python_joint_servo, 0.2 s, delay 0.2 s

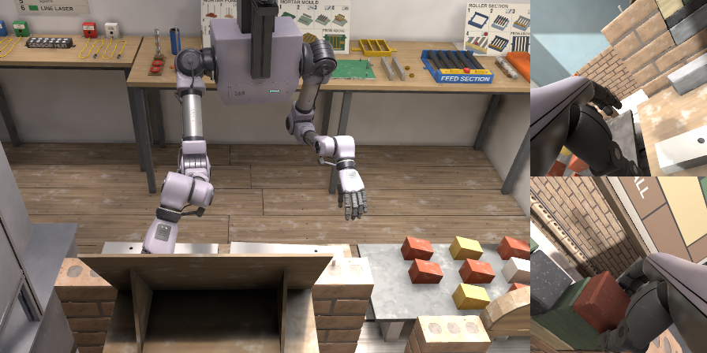R joints 40 3 82 -19 -82 -3, 657 -372 311, 2 -35 -94, 99 -15 7, 53, tips 14 9 125, 23 77 126, 5 77 125, -14 78 121, -33 71 110. L joints -23 -4 135 2 -57 -4, 391 252 185, 32 -4 -95, -95 2 -32, 85, tips 15 3 125, 25 -97 126, 5 -97 126, -15 -97 122, -38 -94 107. Torso joints 458. Base. Camera 1510 -292 1297, -76 17 -63, 20 98 3
right.servo_j([0.692, 0.053, 1.435, -0.324, -1.425, -0.050])
right.gripper.move(0.053)
right.move_thumb(0.014, 0.009, 0.125)
right.move_index(0.023, 0.077, 0.126)
right.move_middle(0.005, 0.077, 0.125)
right.move_ring(-0.014, 0.078, 0.121)
right.move_little(-0.033, 0.071, 0.110)
left.servo_j([-0.401, -0.063, 2.361, 0.033, -0.992, -0.071])
left.gripper.move(0.085)
left.move_thumb(0.015, 0.003, 0.125)
left.move_index(0.025, -0.097, 0.126)
left.move_middle(0.005, -0.097, 0.126)
left.move_ring(-0.015, -0.097, 0.122)
left.move_little(-0.038, -0.094, 0.107)
torso.move(0.458)
base.move(0.000, 0.000, 0.000)

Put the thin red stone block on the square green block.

right.servo_j([0.711, 0.036, 1.528, -0.306, -1.537, -0.067])
right.gripper.move(0.056)
right.move_thumb(0.014, 0.007, 0.125)
right.move_index(0.023, 0.081, 0.126)
right.move_middle(0.005, 0.082, 0.125)
right.move_ring(-0.014, 0.082, 0.122)
right.move_little(-0.034, 0.075, 0.110)
left.servo_j([-0.138, -0.135, 2.146, 0.171, -1.155, -0.142])
left.move_little(-0.038, -0.095, 0.107)
